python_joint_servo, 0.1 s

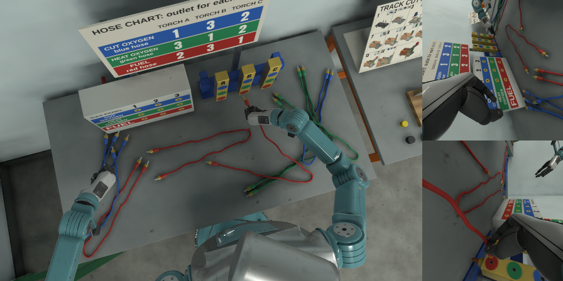R joints 36 36 -33 99 62 -53 -76, 564 -164 82, 68 1 -73, -2 100 0, 0, tips 14 38 125, 17 53 126, 6 45 62. L joints 54 102 -48 126 90 -34 -45, 445 403 254, 56 30 -77, -47 88 0, 9, tips 15 -30 124, 15 -64 125, 6 -44 74. Torso joints 349. Base. Camera 264 85 1274, 18 -5 -98, -26 -96 0
right.servo_j([0.628, 0.625, -0.579, 1.734, 1.082, -0.923, -1.325])
right.gripper.move(0.000)
right.move_thumb(0.014, 0.038, 0.125)
right.move_index(0.017, 0.053, 0.126)
right.move_middle(0.006, 0.045, 0.062)
left.servo_j([0.939, 1.787, -0.846, 2.197, 1.577, -0.589, -0.794])
left.gripper.move(0.009)
left.move_thumb(0.015, -0.030, 0.124)
left.move_index(0.015, -0.064, 0.125)
left.move_middle(0.006, -0.044, 0.074)
torso.move(0.349)
base.move(0.000, 0.000, 0.000)

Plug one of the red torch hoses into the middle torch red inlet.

right.servo_j([0.635, 0.632, -0.574, 1.718, 1.104, -0.923, -1.345])
right.move_thumb(0.019, 0.071, 0.109)
right.move_index(0.023, 0.019, 0.107)
right.move_middle(0.006, 0.045, 0.063)
left.servo_j([0.939, 1.787, -0.846, 2.196, 1.577, -0.588, -0.795])
left.move_middle(0.006, -0.044, 0.075)
